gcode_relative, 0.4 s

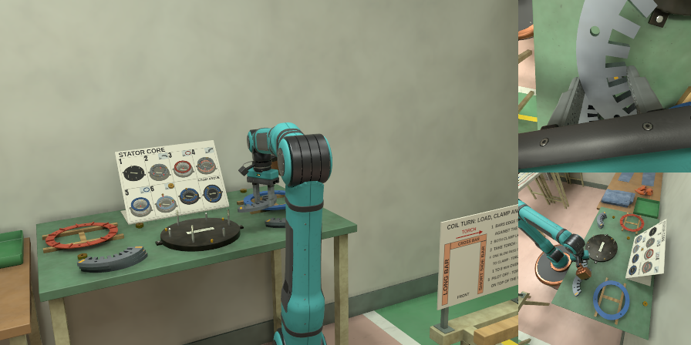R 475 -170 106, -1 -1 -100, 95 32 -1, 51. Base. Camera -961 764 641, 82 -52 -24, -55 -84 -5

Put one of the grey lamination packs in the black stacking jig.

G91 G1 X24.4 Y87.9 Z-3.0 A0.1 B0.2 C20.8 S41.3
